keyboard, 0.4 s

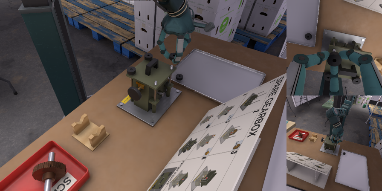R 106 371 563, 0 100 0, -81 0 -59, 24, tips 0 -20 151, 18 10 152, -17 10 151. Base. Camera 571, 1 70 71, 100 -1 0

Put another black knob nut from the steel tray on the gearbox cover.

> a1 f11 w2 q2 x15 index -1 -1 -1 middle 1 0 -1
